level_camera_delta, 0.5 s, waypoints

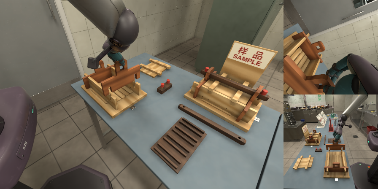R -84 263 486, 24 87 43, -71 -15 69, 7, tips 15 35 125, 25 56 126, 7 58 125, -10 43 56, -22 42 50. Base. Camera 487, 0 67 74, 100 0 0

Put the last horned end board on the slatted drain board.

R499529499499501501493t504517494i498490496m499494497r500499500l501500500 B500500500
